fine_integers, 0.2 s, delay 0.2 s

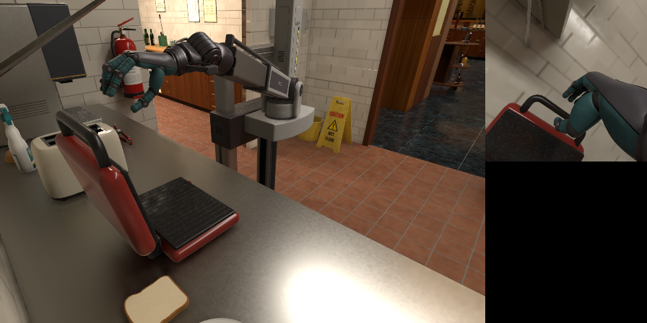R 296 -861 1329, 0 -69 -72, 0 -72 69, 44, tips 15 18 122, 21 77 123, 4 78 123, -13 78 119, -28 80 107. Camera 853 -1087 1480, -62 63 -47, 71 70 -1
29613,-86137,132931,23756,-41,28,4447,1456,1802,12175,2127,7731,12267,400,7767,12275,-1277,7787,11901,-2764,7996,10679

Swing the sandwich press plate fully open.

29543,-80808,133425,23788,-33,7,4469,1470,1777,12177,2123,7736,12266,403,7773,12271,-1276,7863,11903,-2763,8006,10672
